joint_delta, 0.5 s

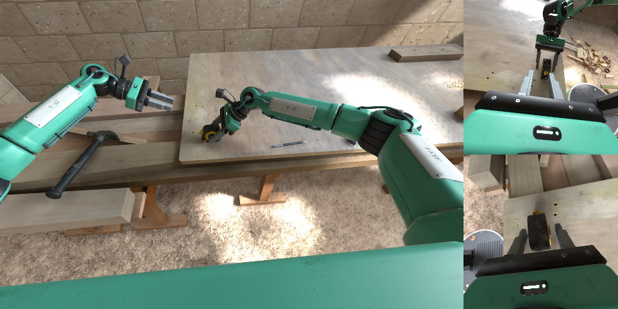R joints 73 27 -86 82 -72 50 -49, 650 25 33, -1 71 -70, 100 1 0, 60. L joints 65 43 -61 79 -53 67 -69, 681 160 155, 0 -89 -45, -100 0 0, 31. Torso joints 530. Camera 132 -5 554, 62 -6 -79, -9 -100 0

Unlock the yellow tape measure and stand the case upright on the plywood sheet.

R545570533552534562511512
